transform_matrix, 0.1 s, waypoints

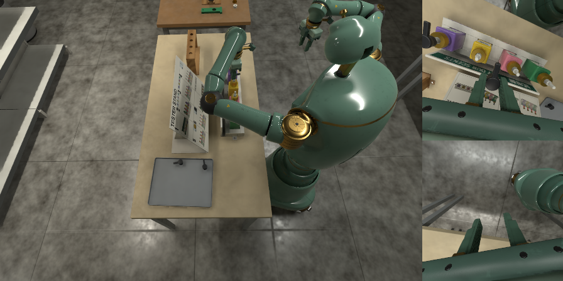R 361 -314 222, 0 0 -100, -94 35 0, 40. L 484 101 238, -1 0 -100, -81 59 1, 23. Base. Camera -18 704 1071, 34 -30 -89, -70 -71 -3
right matrix: -0.350 -0.937 -0.004 0.361 -0.937 0.350 -0.001 -0.314 0.002 0.004 -1.000 0.222; gripper: 0.040
left matrix: -0.587 -0.809 -0.010 0.484 -0.809 0.587 0.000 0.101 0.006 0.008 -1.000 0.238; gripper: 0.023
base: 0.000 0.000 0.000

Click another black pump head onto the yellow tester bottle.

right matrix: -0.344 -0.939 -0.002 0.361 -0.939 0.344 0.001 -0.314 0.000 0.002 -1.000 0.222
left matrix: -0.684 -0.730 -0.004 0.505 -0.730 0.684 0.001 0.065 0.002 0.003 -1.000 0.229; gripper: 0.015
base: 0.001 0.000 0.001
